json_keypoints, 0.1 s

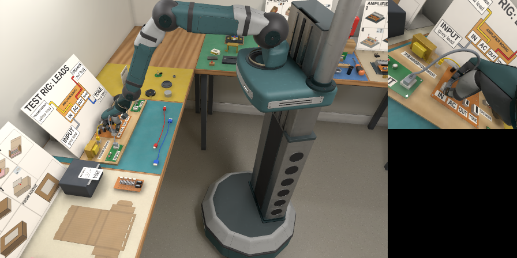R 677 -119 843, 3 6 -100, 95 -30 1, 6, tips 15 32 125, 17 60 125, 7 45 63. Base. Camera 425 836 1711, -9 -72 -69, -99 14 -2
{"arm": {"points": [673.9, -126.5, 962.2, 664.7, -115.0, 842.5, 689.2, -122.9, 842.6], "thumb": [15.4, 31.7, 124.6], "index": [16.9, 60.5, 124.6], "middle": [6.8, 44.5, 62.9]}, "base": [0.0, 0.0, 0.000]}

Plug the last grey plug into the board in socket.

{"arm": {"points": [674.1, -125.7, 962.6, 667.3, -114.9, 842.9, 686.4, -120.9, 843.0], "thumb": [15.4, 30.7, 123.6], "index": [15.8, 63.5, 124.5], "middle": [6.3, 43.5, 71.0]}, "base": [-0.1, 0.0, 0.000]}
